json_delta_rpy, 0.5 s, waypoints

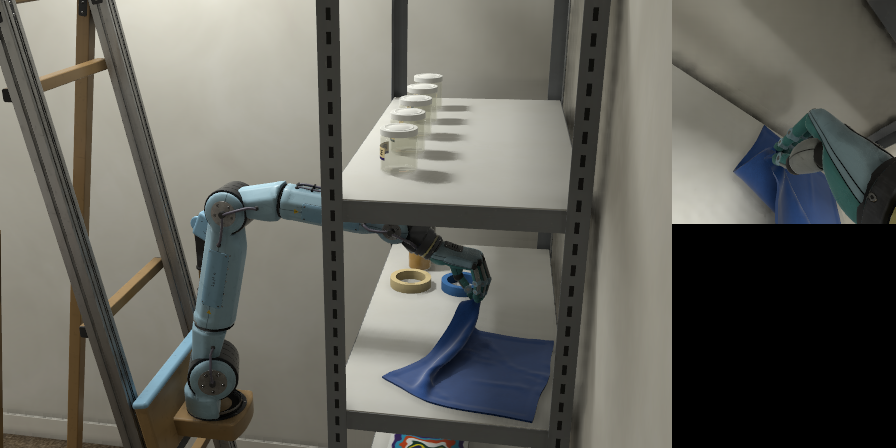R 902 -73 1063, 34 -1 -94, 94 -2 34, 0, tips 15 36 126, 21 52 126, 4 49 126, -12 47 122, -28 49 110. Camera 941 -1700 1815, -20 92 -34, 98 20 -2

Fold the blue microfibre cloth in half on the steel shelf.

{"arm": {"position": {"x": 20.6, "y": -0.8, "z": -10.0}, "rotation": {"roll": 0.1, "pitch": -2.3, "yaw": 3.1}, "thumb": {"thumb_x": 0.9, "thumb_y": 17.8, "thumb_z": -5.9}, "index": {"index_x": -0.8, "index_y": -10.1, "index_z": -3.9}, "middle": {"middle_x": 0.1, "middle_y": -3.5, "middle_z": -2.2}, "ring": {"ring_x": 0.0, "ring_y": 0.5, "ring_z": 0.0}, "little": {"little_x": 0.1, "little_y": 0.4, "little_z": -0.4}}}
